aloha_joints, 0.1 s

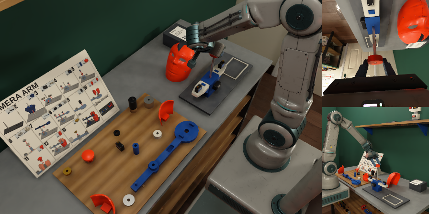R joints -1 6 -4 128 -56 58 -58, 413 -179 249, 0 -71 -71, 100 1 -1, 42. Torso joints 500. Base. Camera 50 613 946, 39 -49 -78, -78 -63 0
[-0.010, 0.103, -0.075, 2.241, -0.973, 1.011, -1.012, 0.39, 0.500, 0.000, 0.000, 0.000]

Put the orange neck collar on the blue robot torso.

[-0.012, 0.167, -0.080, 2.282, -1.026, 0.949, -0.910, 0.29, 0.500, 0.000, 0.000, 0.000]
